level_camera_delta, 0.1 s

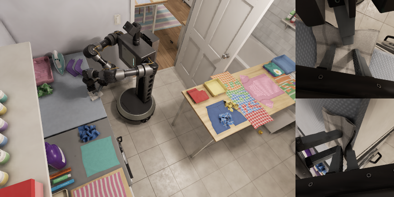R -356 1376 993, -42 66 -63, 37 75 54, 9. L -385 1381 968, 15 99 8, 54 -1 -84, 38. Base. Camera 2238, 8 83 56, 100 -9 0

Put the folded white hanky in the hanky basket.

R501502500500500500497 L499500500 B500500500
